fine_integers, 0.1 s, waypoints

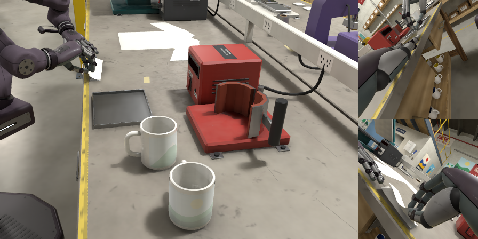R 281 380 923, 6 68 -73, 7 73 68, 0, tips 16 34 140, 23 46 143, 5 43 141, -12 42 136, -27 45 121. L 83 510 839, 33 -14 -93, -88 30 -36, 31, tips 61 -118 82, 27 -159 110, 5 -171 116, -18 -161 111, -41 -136 96. Camera 1119 -381 1366, -45 74 -50, 84 54 3
28057,37974,92324,1370,28883,11365,0,1593,3421,14039,2254,4612,14267,455,4343,14121,-1235,4208,13604,-2741,4480,12070,8275,50971,83921,-16867,23712,-4608,3147,6139,-11836,8231,2738,-15901,11023,469,-17064,11635,-1785,-16122,11086,-4146,-13600,9596

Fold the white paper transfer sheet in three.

28063,37971,92349,1371,28884,11359,0,1584,4875,13594,1937,3556,13774,475,3852,13867,-1232,4291,13600,-2741,4505,12071,9922,48950,83541,-17255,23469,-4813,3263,6204,-11792,8270,2666,-15838,11099,457,-17096,11637,-1778,-16126,11080,-4146,-13680,9515
